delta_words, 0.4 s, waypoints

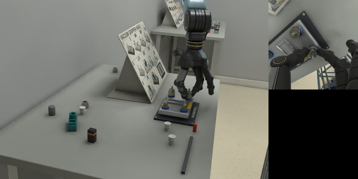R 236 425 1121, 0 100 0, 83 0 56, 19, tips 0 -23 175, 30 95 176, 0 19 177, -30 95 176. Base. Camera 488, 2 35 93, 100 -5 0

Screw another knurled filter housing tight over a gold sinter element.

R right 1 near 1 cw 27 close 15t500525489i500500500m500464481r500500500 B500500500
